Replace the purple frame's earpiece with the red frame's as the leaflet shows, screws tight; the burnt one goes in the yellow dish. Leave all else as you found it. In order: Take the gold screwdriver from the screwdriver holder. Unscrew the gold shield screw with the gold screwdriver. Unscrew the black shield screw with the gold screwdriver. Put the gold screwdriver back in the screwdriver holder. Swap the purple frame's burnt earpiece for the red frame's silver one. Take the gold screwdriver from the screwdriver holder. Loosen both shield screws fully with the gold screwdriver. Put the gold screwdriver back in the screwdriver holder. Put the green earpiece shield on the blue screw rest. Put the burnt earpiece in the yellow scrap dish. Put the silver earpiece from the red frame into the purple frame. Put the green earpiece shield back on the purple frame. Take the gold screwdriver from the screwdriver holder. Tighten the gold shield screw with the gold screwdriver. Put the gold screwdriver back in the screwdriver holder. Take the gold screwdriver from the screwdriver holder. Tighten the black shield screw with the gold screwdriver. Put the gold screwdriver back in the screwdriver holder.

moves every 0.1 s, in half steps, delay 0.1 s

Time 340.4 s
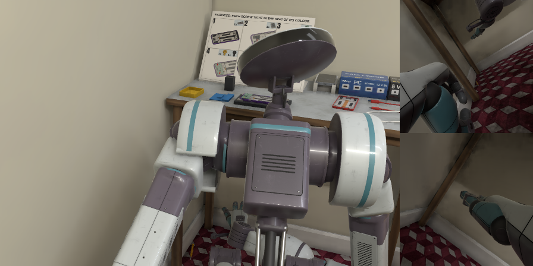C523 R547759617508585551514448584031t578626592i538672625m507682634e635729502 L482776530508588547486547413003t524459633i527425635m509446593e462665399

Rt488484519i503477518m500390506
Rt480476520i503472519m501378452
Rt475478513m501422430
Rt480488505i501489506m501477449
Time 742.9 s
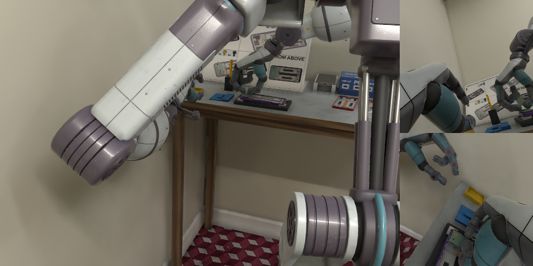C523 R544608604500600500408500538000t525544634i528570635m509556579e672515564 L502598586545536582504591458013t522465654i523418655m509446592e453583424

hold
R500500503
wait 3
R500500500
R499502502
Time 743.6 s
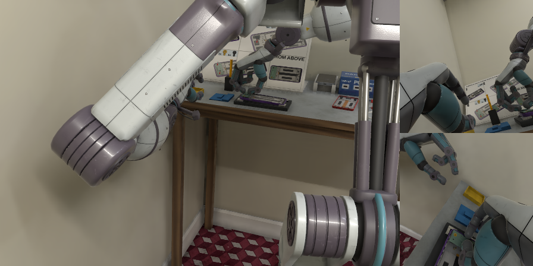C523 R544608604500600500408500538000t525544634i528570635m509556579e672515564 L502598586545536582504591458013t522465654i523418655m509446592e453583424

R499504502
R500504500
hold
R500502500
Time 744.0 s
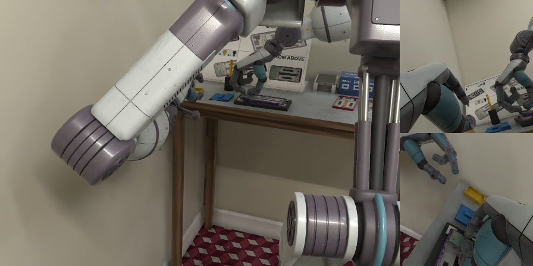C523 R544609604500600500408500538000t525544634i528570635m509556579e671516564 L502598586545536582504591458013t522465654i523418655m509446592e453583424

hold
R498502499
hold
hold
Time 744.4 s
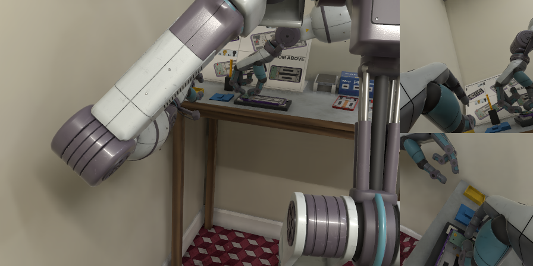C523 R544609604500600500408500538000t525544634i528570635m509556579e671516564 L502598586545536582504591458013t522465654i523418655m509446592e453583424

hold
R500498500500498500500
hold
R500500500500498500500
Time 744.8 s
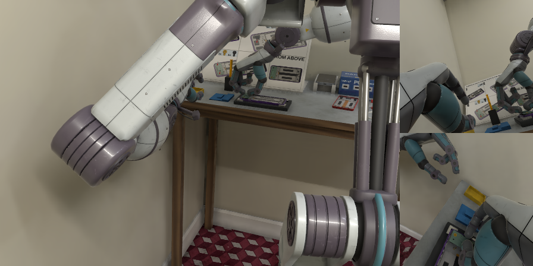C523 R544609604500600500407500538000t525544634i528570635m509556579e671516564 L502598586545536582504591458013t522465654i523418655m509446592e453583424

R501500498500496500500
hold
R502500501
hold
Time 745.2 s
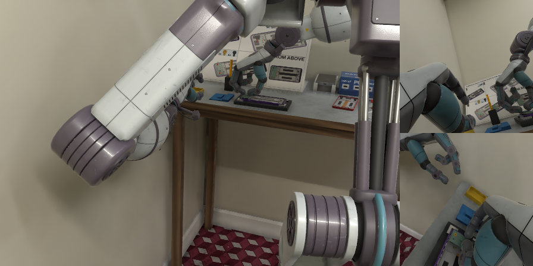C523 R544609604500600500407500536000t525544634i528570635m509556579e671516564 L502598586545536582504591458013t522465654i523418655m509446592e453583424

Ri500497499
hold
hold
hold
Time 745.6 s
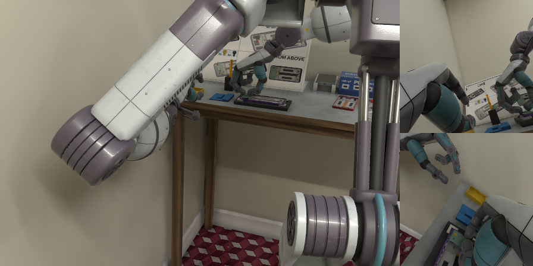C523 R544609604500600500407500536000t525544634i527571636m509556579e671516564 L502598586545536582504591458013t522465654i523418655m509446592e453583424

L516496494500500507500t500495500i500503500
L531494490500502514500t500494500i500504500
L541492487499502519500t500494500i500505500
L544490487500502522500t499494500i500505500
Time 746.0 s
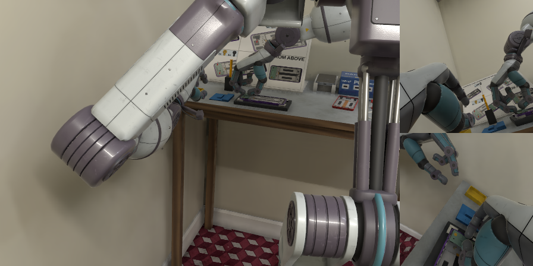C523 R544609604500600500407500536000t525544634i527571636m509556579e671516564 L507598585543539581497591458007t522461654i524421655m509446592e453583423

L546490486500502522500t500495500i501505500
L546492486498502523500i501505500
L550496488497502525500i500501500
L554496489499502526500t501493498i501506498m500500499
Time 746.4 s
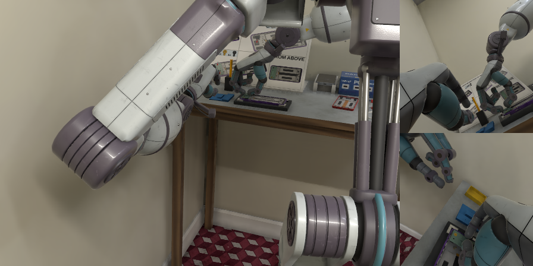C523 R544609604500600500407500536000t525544634i527571636m509556579e671516564 L516596582536547581481588457000t521455654i524427655m509446592e454583422

L557496488499504526500t500499500i500501500m500500501
L557496488498504528500t500497499i500502500m500499500
L556496490499504529500t500493498i501506498m500500497
L554494489498502530500t500502500i500500501m500499500
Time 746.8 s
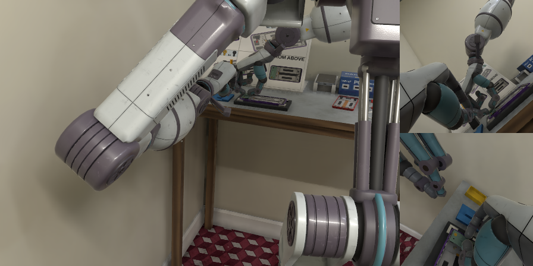C523 R544609604500600500407500536000t525544634i527571636m509556579e671516564 L528596580526554580463582457000t522452653i524430655m509446592e455584423

L557496488497502529500i500498501m500500501
L557496488497504529500
L556496490498504530500
L553496491498504530500
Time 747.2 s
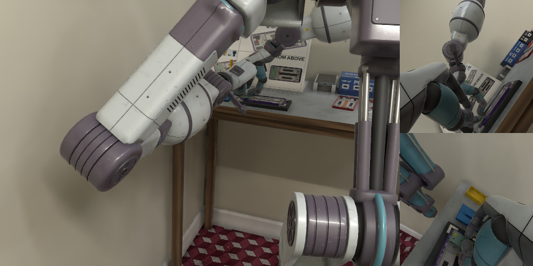C523 R544609604500600500407500536000t525544634i527571636m509556579e671516564 L541596577513560579442569457000t522454653i525429655m509446593e456588428

L552496492499504529500
L551498494498504530500
L553500501497504532500
L555504512497504532500
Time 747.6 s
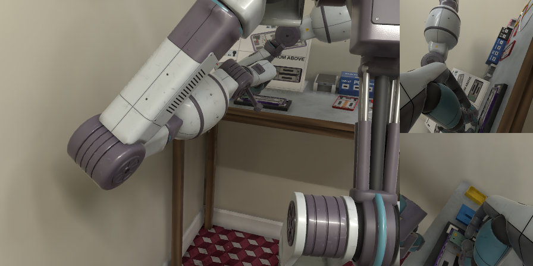C523 R544609604500600500407500536000t525545634i527571636m509556579e671516564 L550595576502562578429556457000t522454653i525429655m509446593e456591436

L556506522497502532500
L555510529497502532500
L547512538497504525500
L533514543497502515500
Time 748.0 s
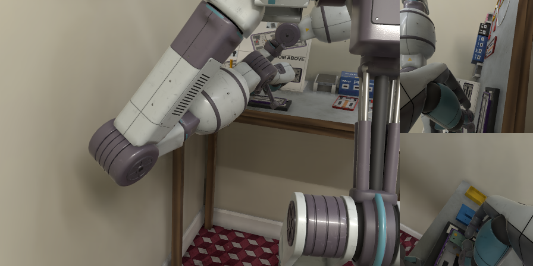C523 R544609604500600500407500536000t525545634i527571636m509556579e671516564 L562597581488562578417536458000t522454653i525429655m509446593e461600455

L519518543498502506500
L509520540499502502500
L504522539
L505522538
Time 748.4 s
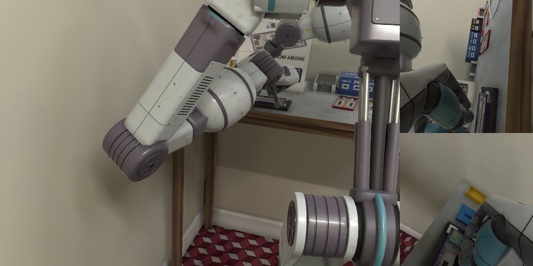C523 R544609604500600500407500536000t525545634i527571636m509556579e671516564 L565601590485562577415532458000t522454653i525429655m509446593e466603467

L503516524
hold
hold
hold
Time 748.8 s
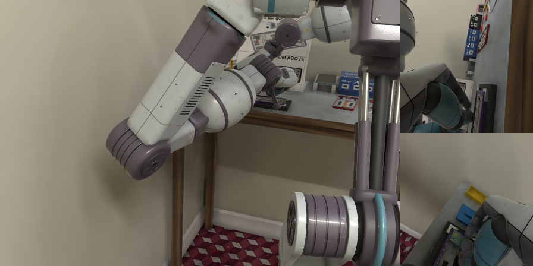C523 R544609604500600500407500536000t525545634i527571636m509556579e671516564 L566604594485562577415532458000t522454653i525429655m509446593e467604471

hold
hold
L502504501
L502510501
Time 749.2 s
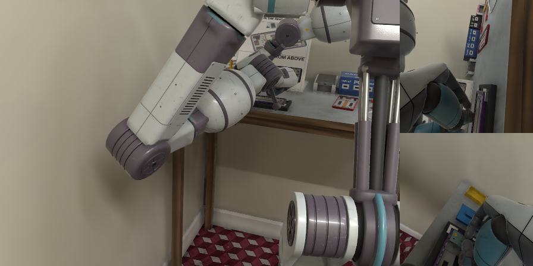C523 R544609604500600500407500536000t525545634i527571636m509556579e671516564 L566604594486562577415532459000t522454653i525429655m509446593e467604471

L500512500
Ri501496497 L500510500
L500508500
L500508500
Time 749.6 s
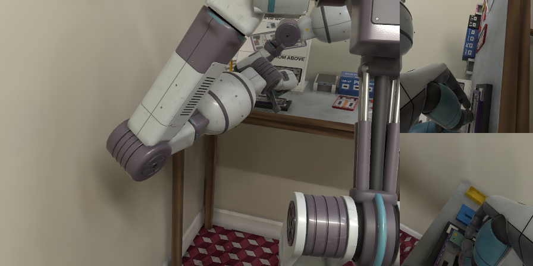C523 R544609604500600500407500536000t525544634i527571636m509556579e671516564 L566606594486562577415532459000t522454653i525429655m509446593e467604470

hold
L500506500t501501501
Lt502502501
hold
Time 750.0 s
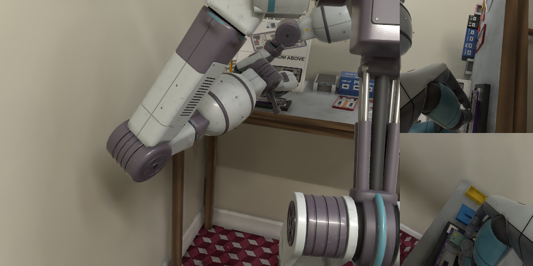C523 R544609604500600500407500536000t525544634i527571635m509556579e671516564 L566607594485562577415532459000t519452652i525429655m509446593e468605469

Lt504503501
hold
Lt505504502
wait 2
Lt506505501
R500498500
hold
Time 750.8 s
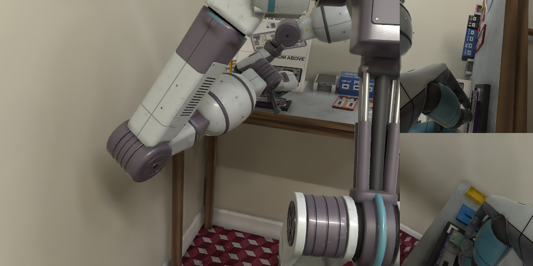C523 R544609604500600500407500536000t525544634i527571635m509556579e671516564 L566606594485562577415532459000t520453653i525429655m509446593e468605469

R499498502 Lt507506502
R499498502500498500500
hold
hold
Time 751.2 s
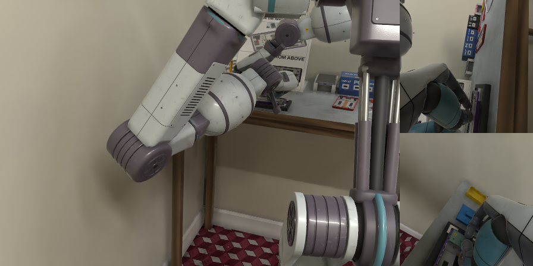C523 R544609604500600500406500535000t525544634i527571635m509556579e671516564 L566606594485561578415532459000t520453653i525429655m509446593e468605469

Lt507506502
R500496500
Lt508506501
hold
Rt499504498i500498500
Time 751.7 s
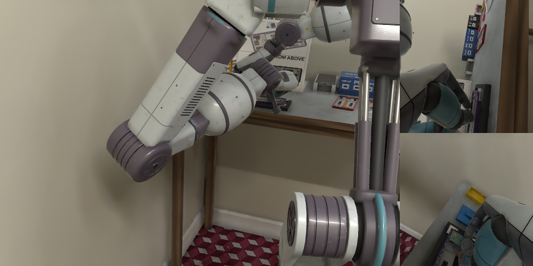C523 R544608604500600500406500535000t526547632i528567633m509556579e671516564 L566606594485561578415532459000t520454653i525429655m509446593e468605469

R500500500 Lt508506502
Rt498498501i499502502m500499503
Rt499501502i500499502m500498514
Rt499503501i500498501 Lt508506502
Rt500501500i500499500
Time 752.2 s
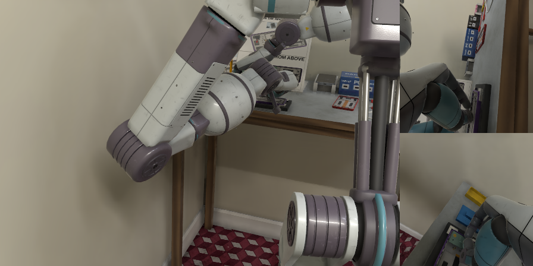C523 R544608604500600500406500535000t524548633i527568635m509554583e671516564 L566606594485561578415532459000t521454653i525429655m509446593e468605469

Rt500502499i500497499m500501502
Rt501504498i501495498m500500496 Lt509506502
hold
R500496503m500500496
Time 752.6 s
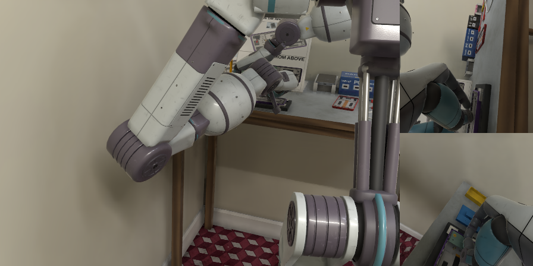C523 R544608604500600500406500535000t524549633i528566635m509554591e671516564 L566606594485561578415532459000t521454653i525429655m509446593e468605469

R501492506m500500496
R500492507m500500496
R500496507500502500500m500500496
R500498510m500500496
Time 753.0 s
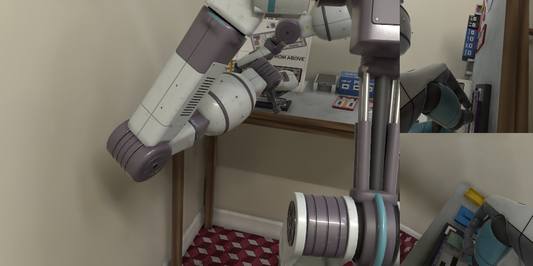C523 R544607605500600500406500535000t524550633i528565635m509554585e671515564 L566606594485561578415532459000t521454653i525429655m509446593e468605469

R502500514m500500496
R504500515m500500497
R505502513500502500500m500501497
R505502513e499492502 Lt509507502
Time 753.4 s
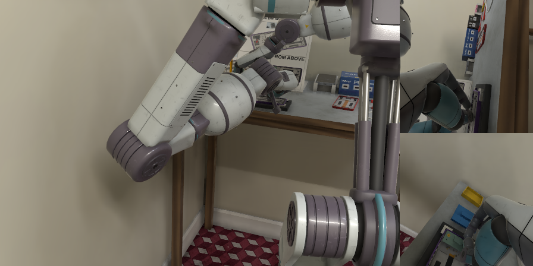C523 R545607607500600500407500536000t524550633i528565635m509554580e671515564 L566606594485561578415532459000t521454653i525429655m509446593e468605469

R505504511m500501499e495482504
R503504509e492480504
R503506507500502500500e493482503
R504506505
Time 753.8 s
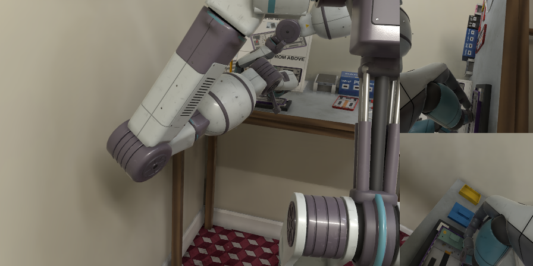C523 R546607609500600500407500537000t524550633i528565635m509556579e670512565 L566606594485561578415532459000t522454653i525429655m509446593e468605469

hold
hold
hold
Lt508507501
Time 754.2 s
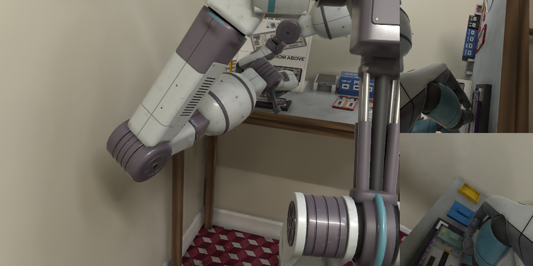C523 R546608610500600500407500538000t524550633i528565635m509556579e670511565 L566606594485561578415532459000t522454653i525429655m509446593e468605469

R499502502
Rt500501499i500500499m500499505
R497502500t500497500i499505500m500499511
R497502500500502500500t500495500i499507500m500501510
R499504502m500500504
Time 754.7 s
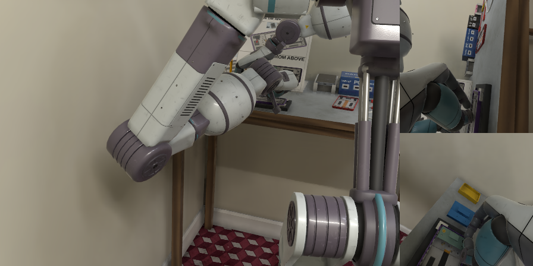C523 R546608610500600500407500538000t524548633i527568635m509554586e670511565 L566606594485561578415532459000t522455653i525429655m509446593e468605469

R500504500500504500500m500500503 Lt508506502
R500504500m500500502
R499504502500504500500m500500503
R499506502
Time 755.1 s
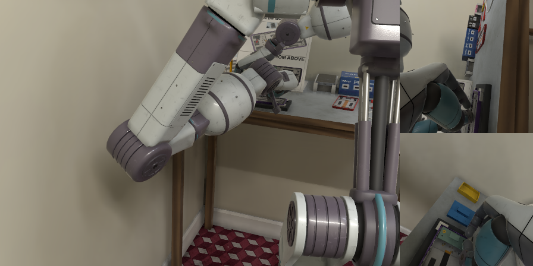C523 R546609610500600500408500540000t524545633i527573636m509555591e669511565 L566606594485561578415532459000t522454653i525429655m509446593e468605469

R497506500500502500500m500500502 Lt507507503
R497504500500502500500
R500502500
hold
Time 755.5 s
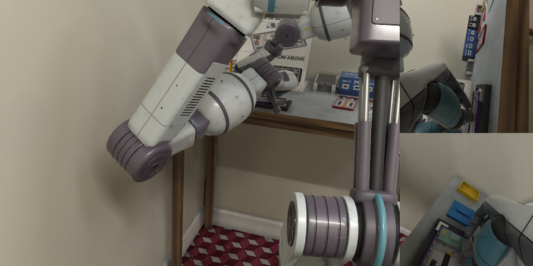C523 R545609610500600500409500542000t524544633i527573636m509555593e669512565 L566606594485561578415532459000t522454654i525429655m509446593e468605469

hold
Lt507507501
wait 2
Rt500502500i500497500
Rt500505500i501495500
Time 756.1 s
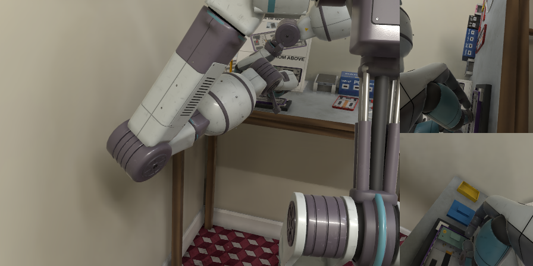C523 R545610610500600500409500542000t524545633i527572636m509555593e669512565 L566606594485561578415532459000t522454653i525429655m509446593e468605469

R500502503i501495500
Rt500504500i500498500
Rt500503500i500501500
Rt500500499i500498499m500499499
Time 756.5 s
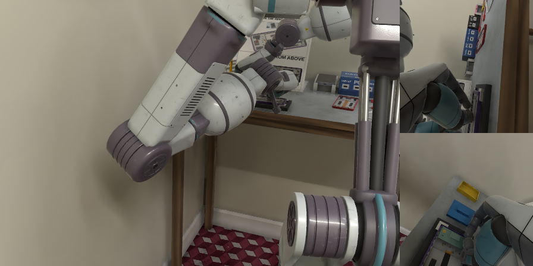C523 R546610610500600500409500542000t524549633i527568636m509555593e669512565 L566606594485561578415532459000t522454653i525429655m509446593e468605469

Rt501501499i501496498m500499496 Lt506506502
hold
Rm500500496
Rt500502499m500500496
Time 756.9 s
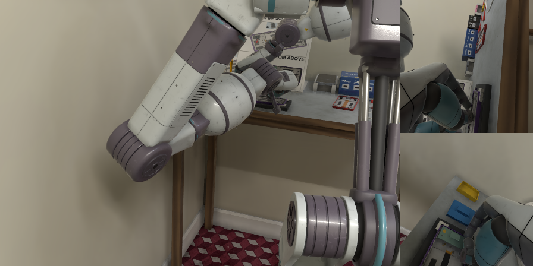C523 R546610610500600500409500542000t525549632i528566635m509554589e669512565 L566606594485561578415532459000t521454653i525429655m509446593e468605469

Rm500500496
R500500500m500500496 Lt506506501
Rm500500496
Rm500500497
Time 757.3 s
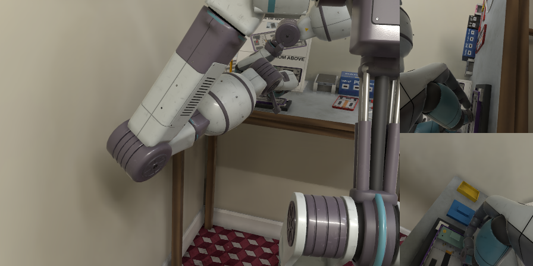C523 R546610610500600500409500542000t524550632i528566635m509554583e669512565 L566606594485561578415532459000t521454653i525429655m509446593e468605469

Rm500501497 Lt505505502
R500500500
hold
R500500500
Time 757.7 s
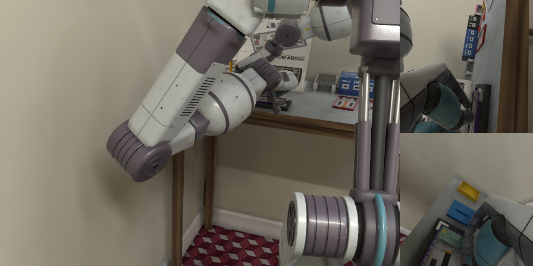C523 R546609610500600500409500542000t524550632i528566635m509555581e669512565 L566606594485561578415532459000t521454653i525429655m509446593e468605469

hold
R500500500
Lt505505501
R500500500
hold
Lt505504502
R499500502
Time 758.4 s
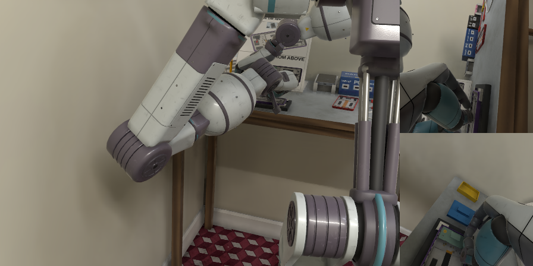C523 R546609610500600500409500542000t524550632i528566635m509555581e669512565 L566606594485561578415532459000t521454653i525429655m509446593e468605469

hold
hold
R502500501
hold
hold
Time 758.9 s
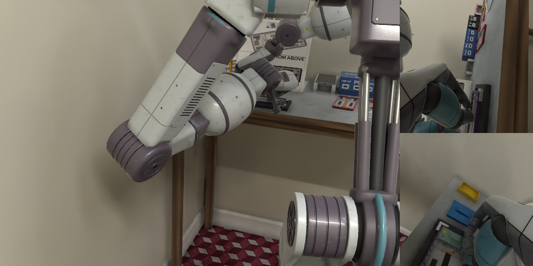C523 R546609610500600500409500542000t524550632i528566635m509555581e669512565 L566606594485561578415532459000t520454653i525429655m509446593e468605469

R498500499
R497498500
R499496502 Lt506505501
R500494503
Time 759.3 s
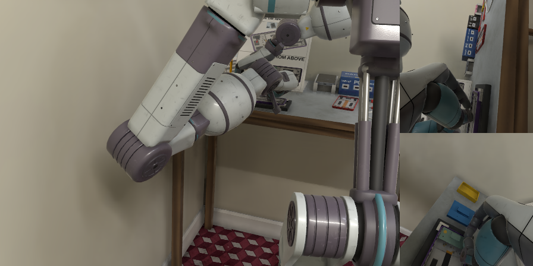C523 R546609610500600500409500542000t524550632i528566635m509555581e669511565 L566606594485561578415532459000t520454653i525429655m509446593e468605469

R502494501 Lt505505501
R502494501e499488502 Lt505505501
R500494500
hold
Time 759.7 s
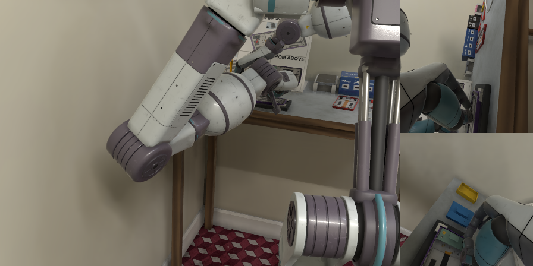C523 R546607610500600500409500542000t524550632i528566635m509555581e670510565 L566606594485561578415532459000t520454653i525429655m509446593e468605469

R499498502
hold
hold
Lt506504501
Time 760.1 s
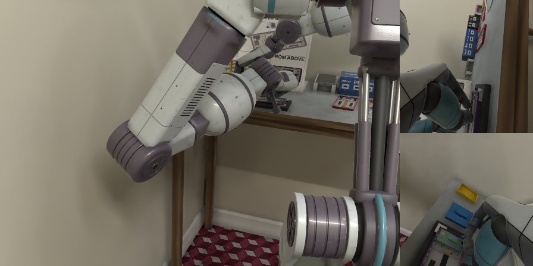C523 R546606610500600500409500542000t524550632i528566635m509555581e670509565 L566606594485561578415532459000t520454653i525429655m509446593e468605469

hold
R500494500 L500498500
R500482500 L500484497
R502468501 L496476492500500497500
R502458501 L492474490500500493500t500500501
R503452500 L486476488500498486500t496497500
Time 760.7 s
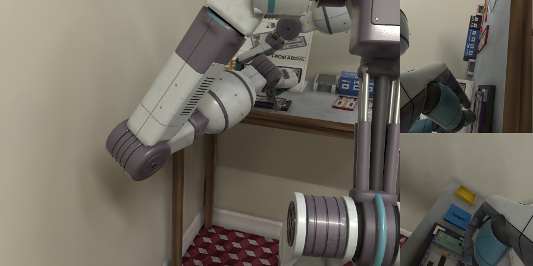C523 R546603610500600500409500542000t524550632i528566635m509555581e670507565 L566603594486562577415532459000t526458654i525429655m509446593e467604470

R503450500 L480478491501498481500
R502450501 L472480491501498474500
R502452504 L469484493502498470500
R502454504 L466488496502498470500
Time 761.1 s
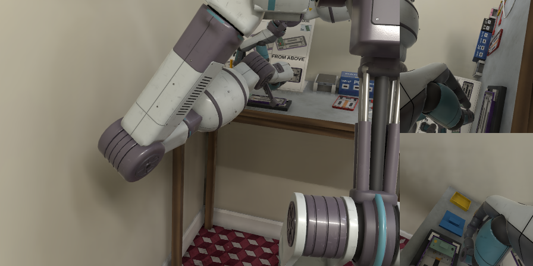C523 R546592610500600500409500542000t524550632i528566635m509555581e672501564 L562598591494563577421544458000t522455654i525429655m509446593e463602463

R502454504e504470498 L467490502502498472500
R502460501 L467492506502496472500
R502464501 L463492511503496471500
R502474501 L458492515503498471500
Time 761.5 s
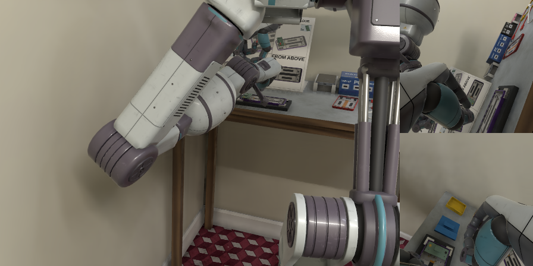C523 R547582611500600500409500542000t524550632i528566635m509555581e674495564 L555596591507562578433561457000t522455654i525429655m509446593e461600453

L454494517502498470500
L453496521502496470500
L453498526502496472500
R502500501 L453500526502498472500
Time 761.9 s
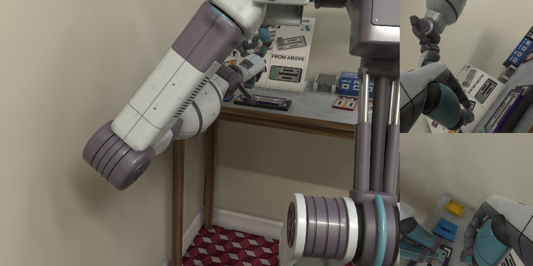C523 R547579611500600500409500542000t524550632i528566635m509555581e674494563 L546594595519559579450575457000t522455654i525429655m509446593e460598447

L454502527502498472500
L456502528502496472500
L461500529501496474500
L464500531503498475500
